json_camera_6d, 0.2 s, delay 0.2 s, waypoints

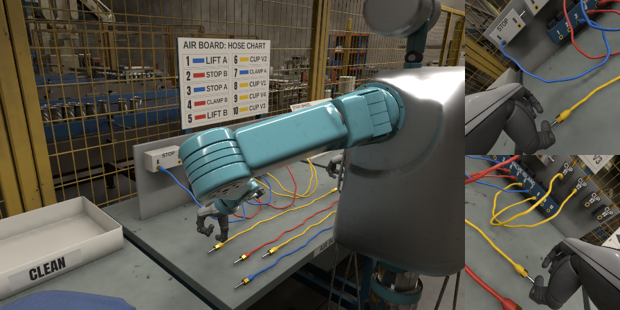R 426 102 1323, 0 95 30, -69 -22 69, 10, tips 18 29 106, 18 65 108, 6 43 74. L -55 234 911, 0 95 31, 80 19 -57, 10, tips 17 -29 106, 17 -65 108, 7 -43 74. Base. Camera 541, 0 -95 -30
{"right": {"position": [0.426, 0.102, 1.323], "rotation": [-0.721, 0.210, -0.660, -0.693, -0.220, 0.687], "gripper": 0.010, "thumb": [0.018, 0.029, 0.106], "index": [0.018, 0.065, 0.108], "middle": [0.006, 0.043, 0.074]}, "left": {"position": [-0.055, 0.234, 0.911], "rotation": [0.603, -0.243, 0.760, 0.798, 0.186, -0.573], "gripper": 0.010, "thumb": [0.017, -0.029, 0.106], "index": [0.017, -0.065, 0.108], "middle": [0.007, -0.043, 0.074]}, "base": [0.000, 0.000, 0.000]}

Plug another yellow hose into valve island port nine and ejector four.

{"right": {"position": [0.421, 0.113, 1.321], "rotation": [-0.718, 0.213, -0.663, -0.696, -0.223, 0.682], "gripper": 0.010, "thumb": [0.018, 0.029, 0.107], "index": [0.018, 0.065, 0.108], "middle": [0.006, 0.043, 0.074]}, "left": {"position": [-0.050, 0.242, 0.919], "rotation": [0.609, -0.241, 0.755, 0.793, 0.190, -0.579], "gripper": 0.010, "thumb": [0.017, -0.029, 0.106], "index": [0.017, -0.065, 0.108], "middle": [0.007, -0.043, 0.074]}, "base": [0.000, 0.000, 0.000]}
